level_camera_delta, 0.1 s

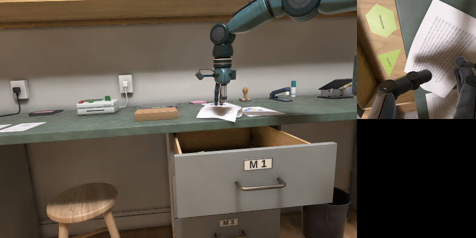R 145 101 761, -2 100 6, -1 -6 100, 34, tips 0 12 108, 10 60 124, -10 60 123. Camera 336, -1 18 98, 100 5 0

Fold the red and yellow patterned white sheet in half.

R489500514501526500499t500500500i500500500m500500500
